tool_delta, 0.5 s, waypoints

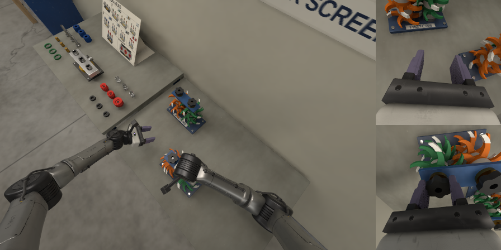R 0 695 83, 0 100 0, -76 0 65, 42. L -198 793 300, 83 45 34, 38 -1 -93, 55. Base. Head 0 66. Camera 917, 0 91 41, 100 0 0

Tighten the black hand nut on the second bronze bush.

R499501500501499501528 L500500500 E500500
